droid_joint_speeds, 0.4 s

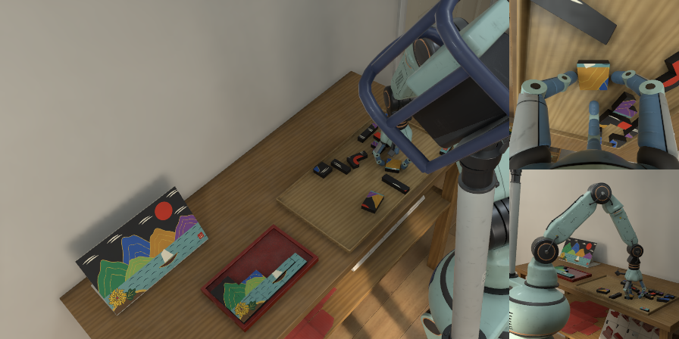R joints 29 34 112 8 28 -32, 383 -226 24, 0 0 -100, 100 -6 0, 59, tips 0 -37 147, 32 19 147, -33 19 147. Torso joints 278. Base. Camera -226 748 1221, 56 -40 -73, -69 -71 -13

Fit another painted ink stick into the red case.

[0.00, 0.00, 0.01, 0.00, 0.00, -0.01, 0.67, 0.000, -0.021, -0.001, 0.013, 0.006, 0.000, -0.003, 0.002, -0.001, 0.000, 0.000, 0.000, 0.000]
